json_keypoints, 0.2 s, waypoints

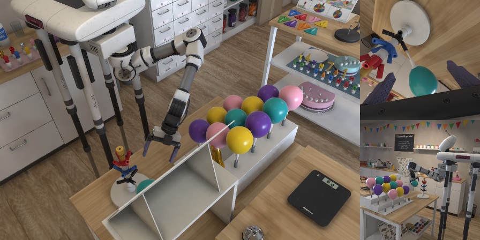R 633 -223 1005, -4 -58 -81, 66 60 -46, 110. Base. Camera 1250 -767 2004, -47 54 -70, 78 63 -5
{"arm": {"points": [638.2, -153.7, 1102.3, 590.6, -262.0, 1034.3, 676.2, -184.7, 975.0]}, "base": [0.0, 0.0, 0.000]}

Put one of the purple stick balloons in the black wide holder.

{"arm": {"points": [644.8, -116.6, 1130.7, 591.0, -212.4, 1049.9, 690.2, -142.1, 1004.6]}, "base": [0.0, 0.1, 0.000]}
